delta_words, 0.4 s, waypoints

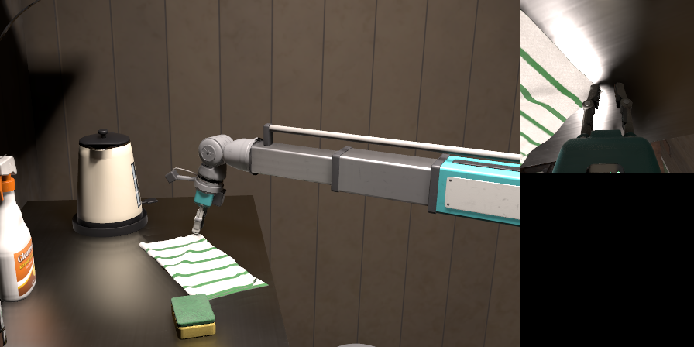R -146 557 1375, -25 97 5, 18 0 98, 20. Camera 1486, 0 30 96, 100 0 0

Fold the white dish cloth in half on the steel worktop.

R right 11 up 23 near 19 tipaway 3 tipleft 17 close 3
